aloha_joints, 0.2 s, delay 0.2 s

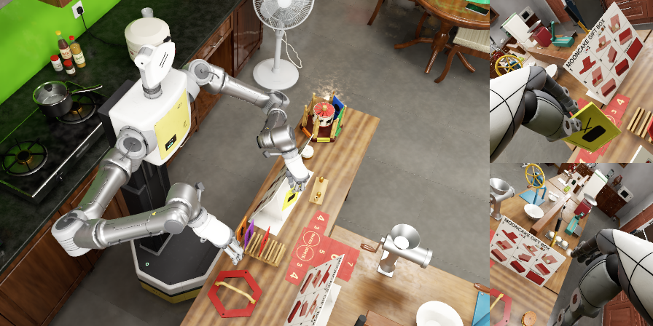R joints 70 96 -41 101 -88 79 -153, 559 -401 642, 0 0 -100, 100 0 0, 104, tips 9 -10 133, 25 112 135, 6 113 135, -11 113 131. L joints 48 36 -45 120 39 -87 45, 624 65 384, 2 -1 -100, -89 45 -2, 0, tips 17 -42 134, 25 -58 136, 7 -57 135, -11 -47 60. Torso joints 932. Base. Camera 895 -933 1898, -26 54 -80, 89 45 1
[0.845, 0.627, -0.778, 2.094, 0.679, -1.518, 0.787, 0.00, 0.017, -0.042, 0.134, 0.025, -0.058, 0.136, 0.007, -0.057, 0.135, -0.011, -0.047, 0.060, 1.225, 1.672, -0.723, 1.761, -1.538, 1.379, -2.673, 1.00, 0.009, -0.010, 0.133, 0.025, 0.112, 0.135, 0.006, 0.113, 0.135, -0.011, 0.113, 0.131, 0.932, 0.000, 0.000, 0.000]

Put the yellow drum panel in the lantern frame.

[0.822, 0.849, -0.610, 2.061, 1.099, -1.332, 0.325, 0.00, 0.018, -0.058, 0.128, 0.023, -0.049, 0.133, 0.006, -0.048, 0.131, -0.011, -0.047, 0.060, 1.225, 1.672, -0.723, 1.760, -1.538, 1.379, -2.674, 1.00, 0.009, -0.010, 0.133, 0.025, 0.112, 0.135, 0.007, 0.113, 0.135, -0.011, 0.113, 0.131, 0.932, 0.000, 0.000, 0.000]
